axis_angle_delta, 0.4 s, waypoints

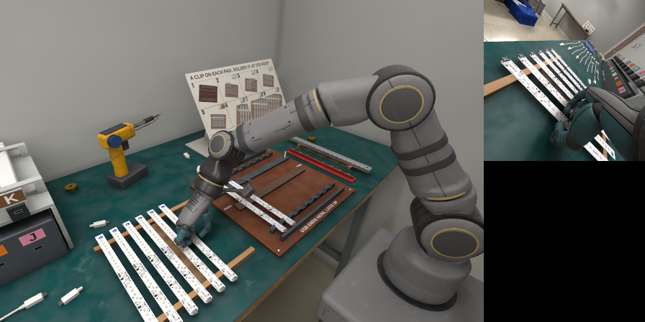R 418 319 -1, 0 0 -100, -1 100 0, 10, tips 15 23 91, 14 55 91, 5 37 62. Base. Camera 61 520 450, 62 -59 -52, -68 -74 2

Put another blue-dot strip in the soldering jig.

position: 0.0 0.0 0.0; gripper: 0.4; thumb: 0.0 0.2 -0.1; index: 0.0 -0.5 0.0; middle: 0.0 0.0 0.0
base: 0.0 0.0 0.0
